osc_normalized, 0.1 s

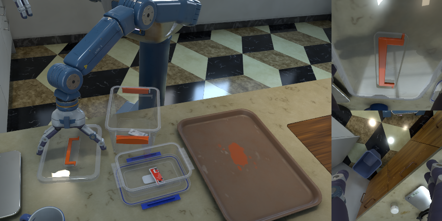R 548 -225 316, 0 0 -100, 0 100 0, 126, tips 0 -75 146, 12 74 147, -12 74 147. L 749 140 26, 22 11 -97, -54 84 -2, 126, tips 0 95 132, 12 -90 136, -12 -89 137. Camera 1188 601 723, -71 -27 -65, -42 90 8

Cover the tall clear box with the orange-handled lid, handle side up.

[0.000, 0.000, 0.000, 0.000, 0.000, 0.000, -1.00, 0.000, 0.000, 0.000, 0.000, 0.000, 0.000, 0.000, 0.000, 0.000, -0.002, 0.001, -0.002, 0.000, 0.000, 0.000, -1.00, 0.000, 0.008, -0.006, 0.000, -0.011, 0.000, 0.000, -0.006, -0.005]
